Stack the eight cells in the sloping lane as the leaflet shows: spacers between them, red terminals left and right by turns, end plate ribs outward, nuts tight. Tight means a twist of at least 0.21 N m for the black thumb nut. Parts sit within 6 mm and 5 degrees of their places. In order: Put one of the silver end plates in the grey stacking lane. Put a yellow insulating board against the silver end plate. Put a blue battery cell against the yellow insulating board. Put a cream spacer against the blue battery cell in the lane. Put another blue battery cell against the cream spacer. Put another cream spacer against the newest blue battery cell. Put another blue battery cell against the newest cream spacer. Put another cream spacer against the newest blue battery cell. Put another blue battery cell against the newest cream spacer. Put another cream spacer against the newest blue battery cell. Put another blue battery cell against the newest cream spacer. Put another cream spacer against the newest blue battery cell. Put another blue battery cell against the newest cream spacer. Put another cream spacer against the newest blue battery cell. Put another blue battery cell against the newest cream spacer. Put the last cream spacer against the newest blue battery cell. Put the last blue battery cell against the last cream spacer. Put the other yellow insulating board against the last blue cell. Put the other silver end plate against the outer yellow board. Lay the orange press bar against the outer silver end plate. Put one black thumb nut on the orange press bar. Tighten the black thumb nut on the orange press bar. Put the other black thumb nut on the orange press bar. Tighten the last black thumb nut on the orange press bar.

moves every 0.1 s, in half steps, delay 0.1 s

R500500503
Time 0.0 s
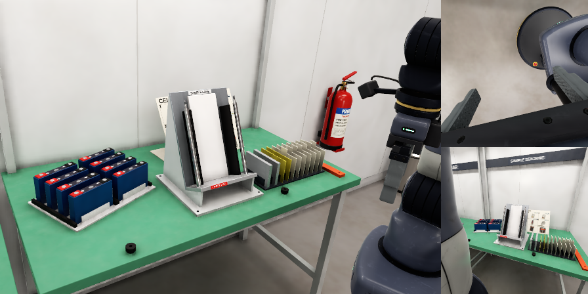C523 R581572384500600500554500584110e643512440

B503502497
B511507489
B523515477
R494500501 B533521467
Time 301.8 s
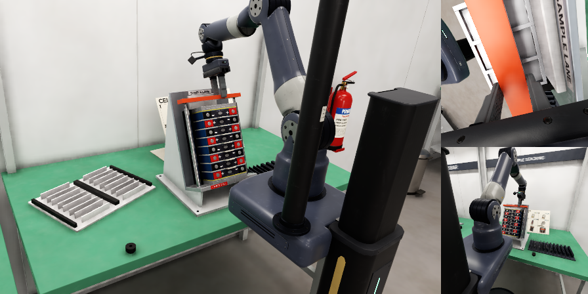C523 R510592570524591467448541575036e537510522

R504506495
R504506495
R504508495
R504508495
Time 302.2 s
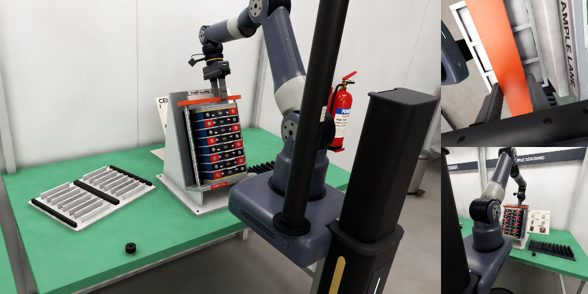C523 R510594569524591467448541575036e538510522

R503506497
R503504497
R503504497
R503502497
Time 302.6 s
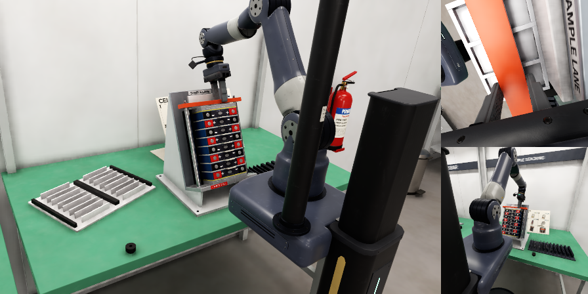C523 R511596569524591467448541575036e538510522

R502502499
hold
hold
R501502498500500500514
R501502498500500500510
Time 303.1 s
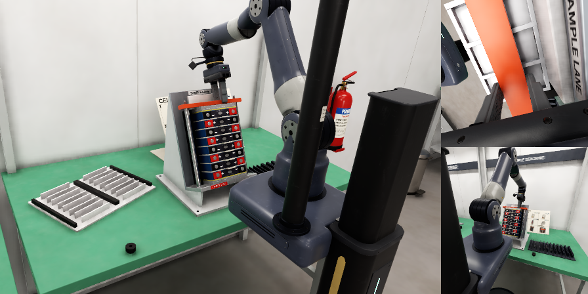C523 R511597569524591467448541575037e537510522

hold
hold
R502492501
R499482504
R495472509
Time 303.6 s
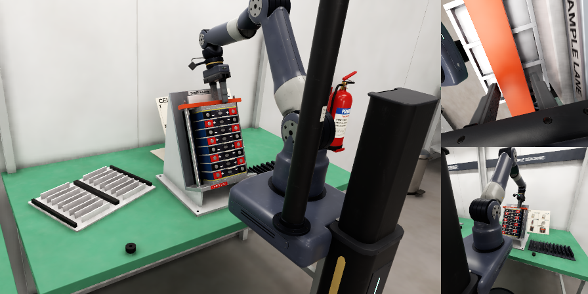C523 R511597569524591466448541575046e537510522

R493466510
R493468509
R496478505
R499490502
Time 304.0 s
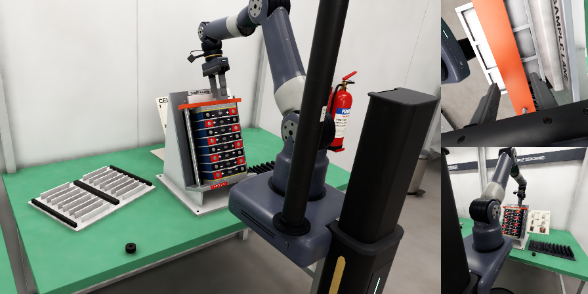C523 R509590571524591467448541575046e537510522

R502496501
hold
hold
R508488494503502503500
R518474488507504506500
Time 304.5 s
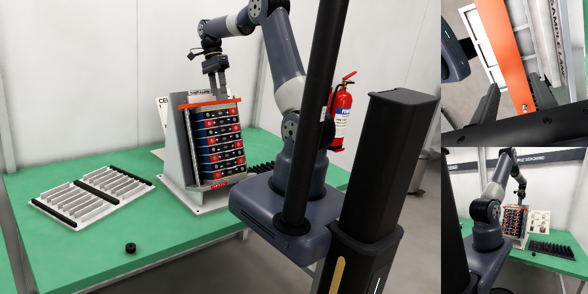C523 R509589571524591466448541575046e537510522

R536464481512506510500
R551464475514506510500
R567470467514508510500
R579484464512508510500
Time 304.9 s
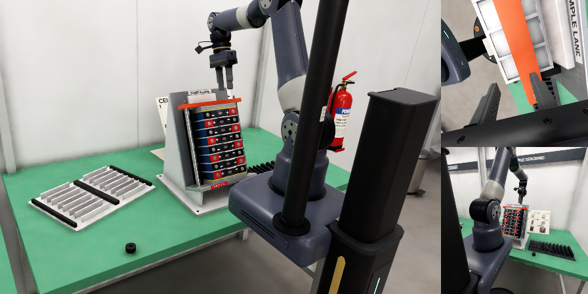C523 R516583568517595473449532580046e545503513

R583506469510508509500
R584528475510508507500
R580546483509508505500
R577556486507506504500
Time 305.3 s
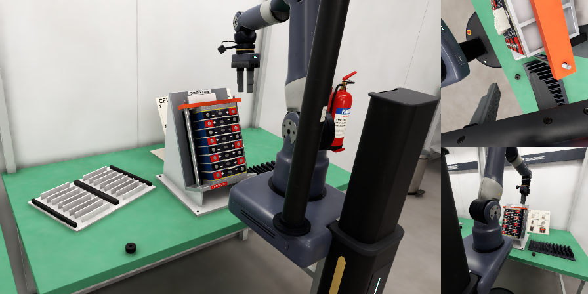C523 R533584561509598480452522585046e556495500

R571564491507506504500
R564570493507506504500
R560574494508506502500
R555574495506506502500
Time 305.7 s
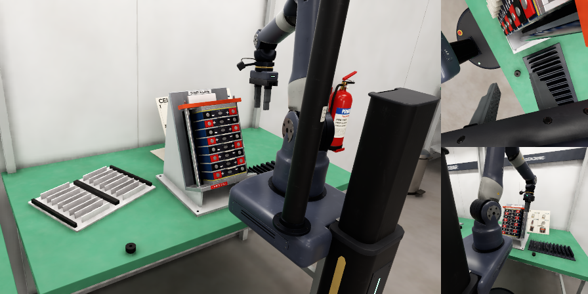C523 R548598559504599485456515588046e561494498

R551576495506506502500
R547578494506506502500
R546580492506506502500
R546580490506506502500
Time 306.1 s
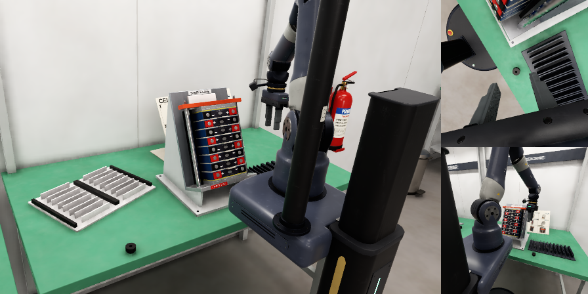C523 R560615558502599489460511591046e564496505

R544582489506506500500
R542584491504506499500
R541584493504506499500
R538584496506508500500
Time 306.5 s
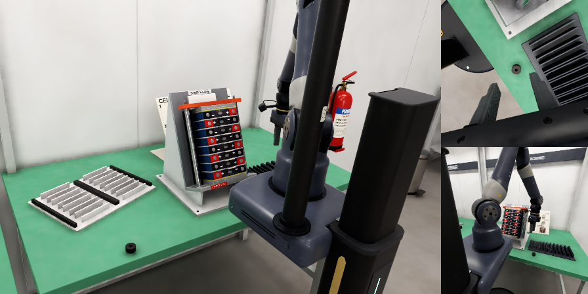C523 R569633556500600492464507593046e568502517

R534590497506508500500
R528592495506506500500
R522588496506506500500
R516580496506506500500
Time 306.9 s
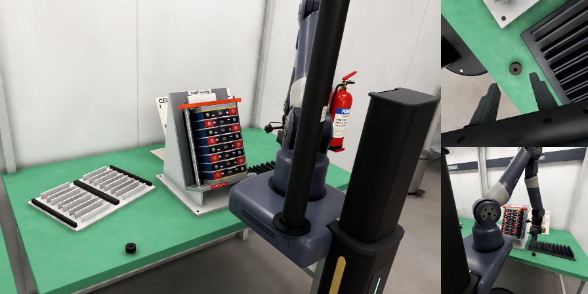C523 R577653556500600496469503595046e574513533

R511562497504504499500
R509540498504504499500
R504520499
hold
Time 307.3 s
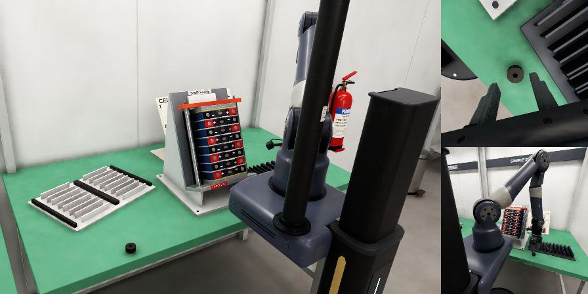C523 R579667555500600500473500596046e578524543

hold
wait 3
R498500499
hold
hold
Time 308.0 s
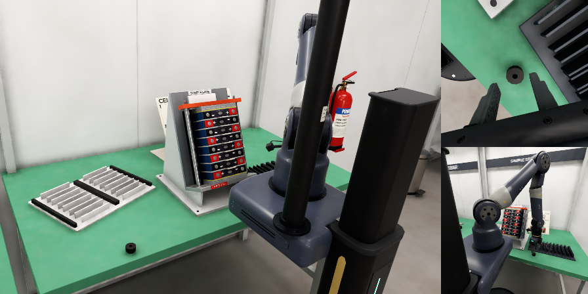C523 R579667555500600500473500596046e578525544

R500498500
hold
R500500500500498500503
R500506500500494500500
R498514499500488500491
R498524499500482500500
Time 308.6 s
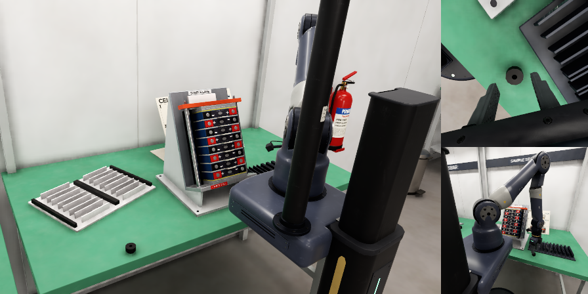C523 R579668555500600500471500596049e578525544

R498530501500480500500
R498532501500484500500
R498528499500490500500
R500522500
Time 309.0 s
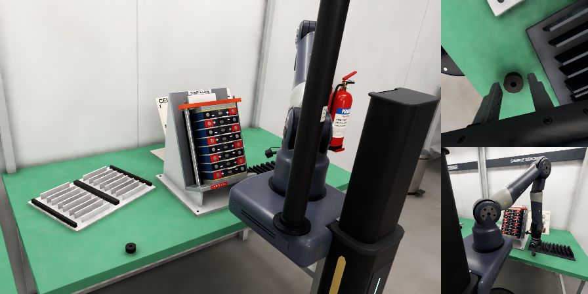C523 R579674556500600500459500591040e578531549

R500514500
hold
hold
R500500500500500500460
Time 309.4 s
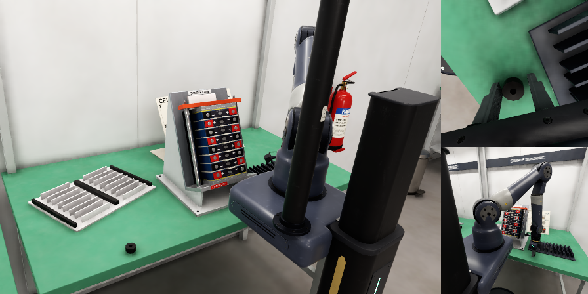C523 R579677556500600500457500590040e578534551

hold
hold
R501498498
hold
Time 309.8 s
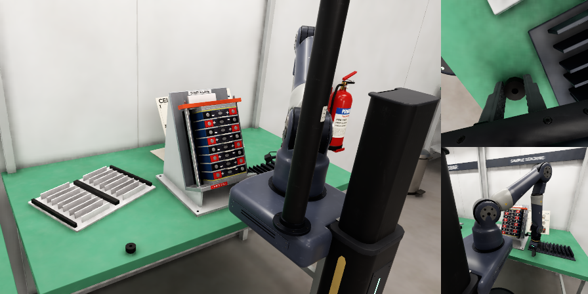C523 R579678556500600500457500590028e578535551

hold
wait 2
R501490498
R501478498
R498460499500496500500
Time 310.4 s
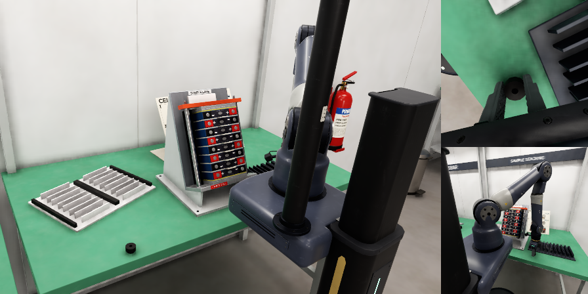C523 R579676556500600500457500590028e578534550

R498442501498492499500
R494426507494486500500
R489416509492482500500
R484410514492478500500
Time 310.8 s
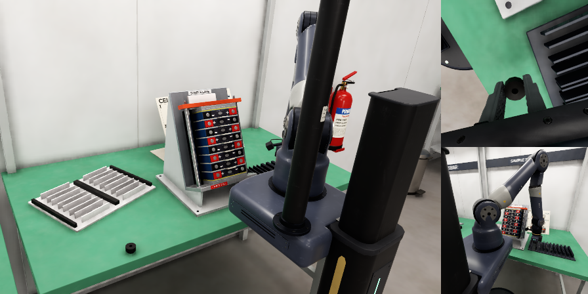C523 R578663557500600497450502587028e576523543

R481408517492476500500
R476408520492476500500
R473412524492476500500
R470410527492476500500
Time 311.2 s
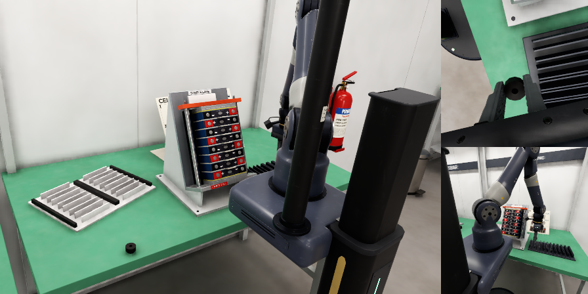C523 R573643561502600492436508576027e571510530

R470414527492476500500
R469414529492476500500
R467416528492476500500
R463418527493476502500
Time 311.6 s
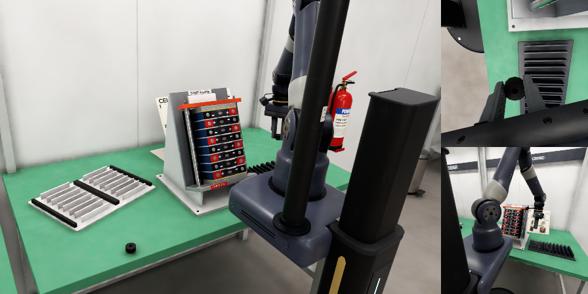C523 R566624567504599486423512563027e566503519

R461418527493476502500
R458418526492476500500
R455424527492476500500
R453424528492474500500
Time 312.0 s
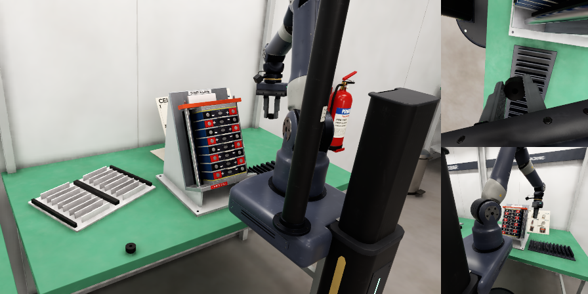C523 R557606572507598482413515547027e562500514

R449424527492474500500
R443428528492474500500
R436434528489472501500
R429444524487470501500
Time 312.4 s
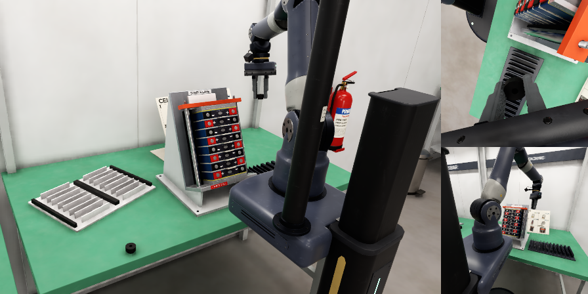C523 R545590579511597478406517528027e558501515

R424454520487470501500
R423466516487468501500
R428478511485468500500
R438490506485470500500
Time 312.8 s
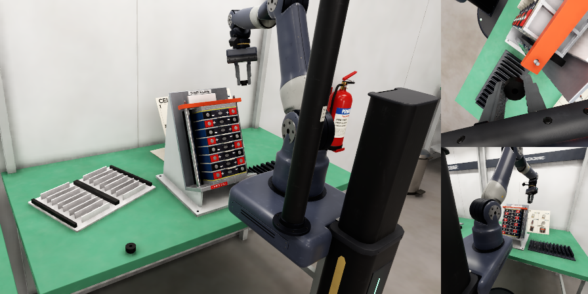C523 R529581583518594472402519503027e550506521

R449500503485472500500
R467502499489478501500
R482502497493486502500
R497500497498494501500
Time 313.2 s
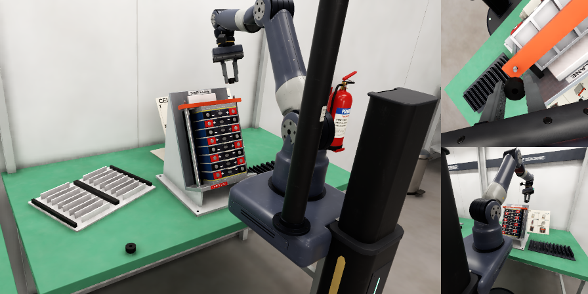C523 R519580584523592467403518483027e542512527

hold
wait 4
R503500497
hold
R502498499
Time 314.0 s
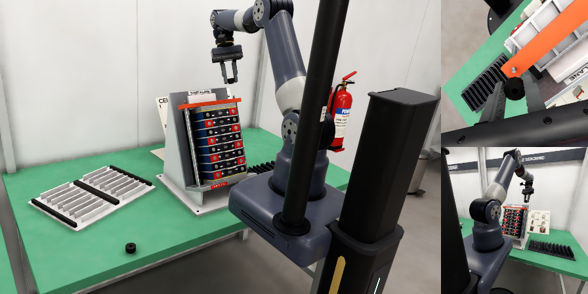C523 R519581583524591467403518481027e541513527

hold
hold
R503504497
R505508495
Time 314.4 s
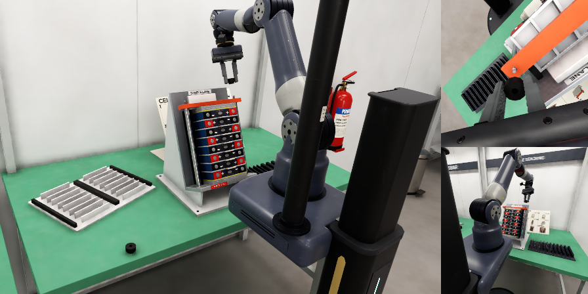C523 R519581583523591467403518481027e541513527

R506514493
R508520492500500500500
R510524488
R510524488
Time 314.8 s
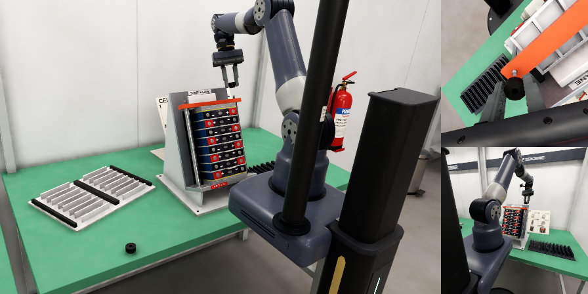C523 R520585582524591467403518481027e542512527

R507518490
R506514493
R504510495
R503506497
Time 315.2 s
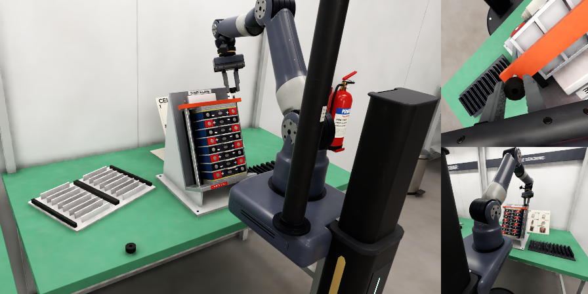C523 R521589580524591467403518481027e542512526

R503502497
hold
hold
hold
R502502499
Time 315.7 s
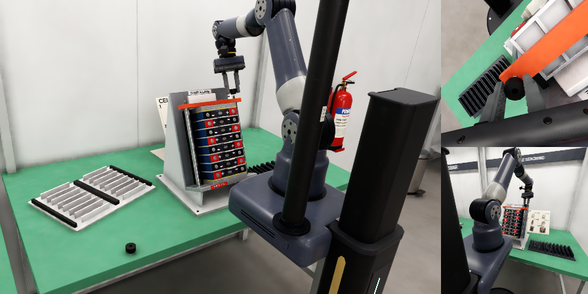C523 R522589580524591467403518481027e542511526

R502504499
R502506499
R503504497
R503504497
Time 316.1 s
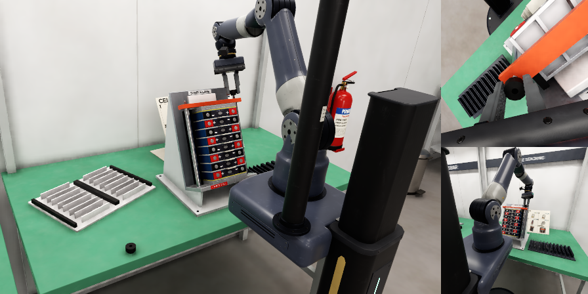C523 R522591580524591467403518481027e542512526

R503504497
hold
R503506497
hold
hold
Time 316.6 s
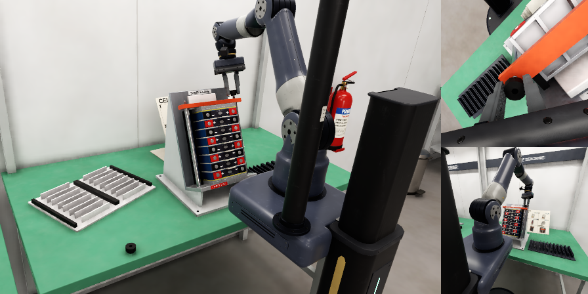C523 R522591580524591467403518481027e542511526

R504506495504520493500
R504506495511544484500
R504506495518572474500
R503506497522590467500
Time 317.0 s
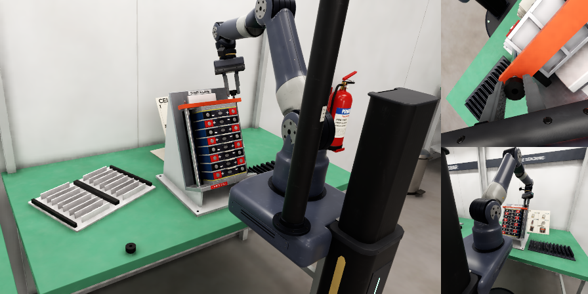C523 R522591580523591467403524497027e542511526

R503506497525600463500
R503506497525602461500
R504506495525600463500
R502506494525602461500
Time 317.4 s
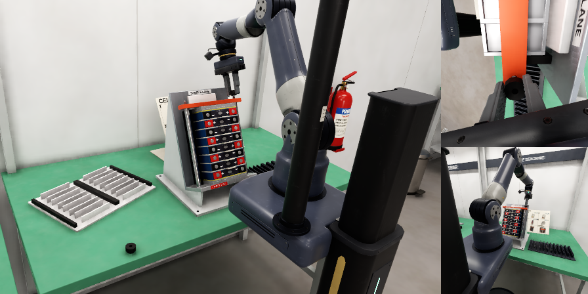C523 R522591580524591466434540563027e542512526

R501506496527602462500
R501508496527602462500
R503506497527602464500
R503506497525604463500
